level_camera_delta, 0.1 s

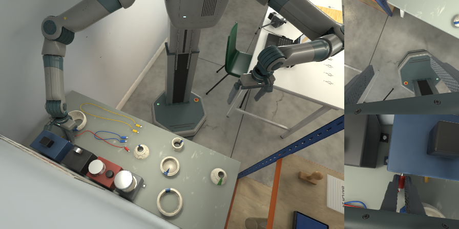R -549 980 380, -11 96 -25, -91 0 41, 14. L 366 698 481, 0 100 0, -99 0 -15, 128. Base. Camera 1034, 3 87 49, 100 -4 0

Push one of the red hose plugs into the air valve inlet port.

R496498490499500500487 L500500500500500500500 B500500500
